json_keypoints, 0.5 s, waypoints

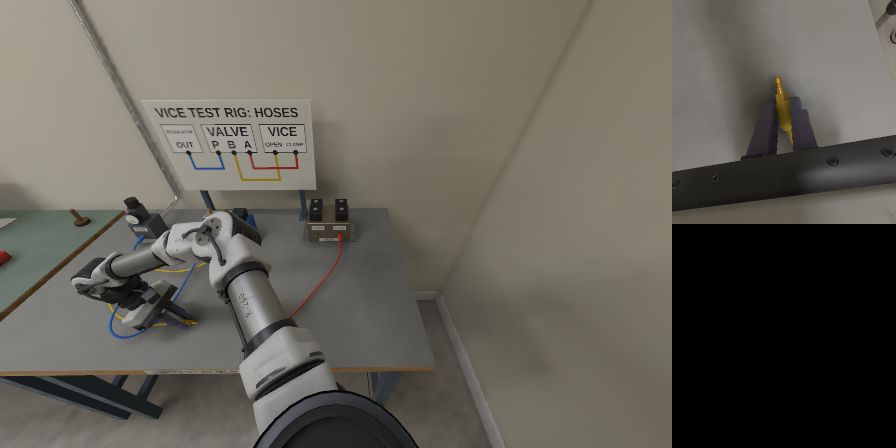R 557 420 16, -4 -50 -87, -100 8 0, 15. Base. Head 0 40. Camera 255 0 622, 76 0 -64, 0 -100 0
{"arm": {"points": [561.1, 479.8, 119.7, 573.9, 418.6, 15.8, 539.3, 421.2, 15.8]}, "base": [0.0, 0.0, 0.000], "head": [-0.001, 0.700]}

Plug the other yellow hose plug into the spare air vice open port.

{"arm": {"points": [576.3, 449.7, 176.4, 586.1, 390.1, 72.3, 566.1, 390.1, 72.3]}}
